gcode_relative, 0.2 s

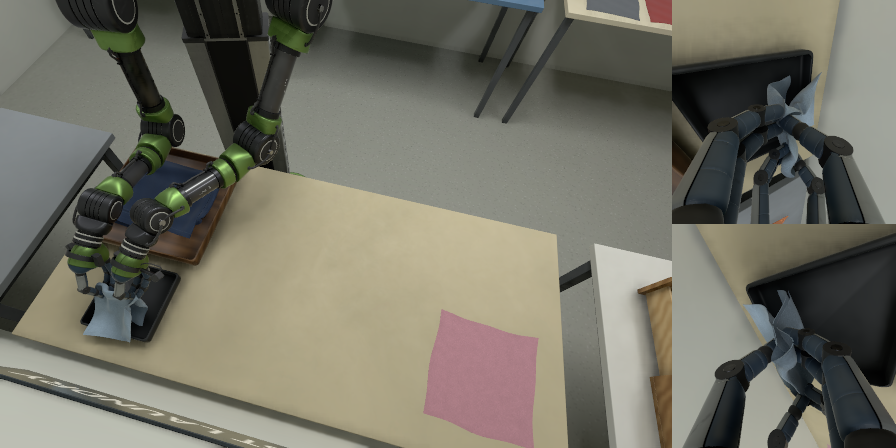R 595 -346 96, 50 -5 -86, -74 50 -46, 0, tips 0 -6 146, 12 6 147, -12 8 147. L 614 -263 107, 36 -30 -88, 78 -42 47, 0, tips 0 3 143, 12 -8 144, -12 -7 146. Base. Camera 922 214 1016, -46 7 -88, 9 100 3

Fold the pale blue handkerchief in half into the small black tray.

T1 G91 G1 X-3.5 Y0.2 Z-2.0 A0.1 B-0.3 C0.0 S0.0
T2 G91 G1 X-3.3 Y-0.1 Z-1.5 A0.1 B-0.3 C0.0 S0.0
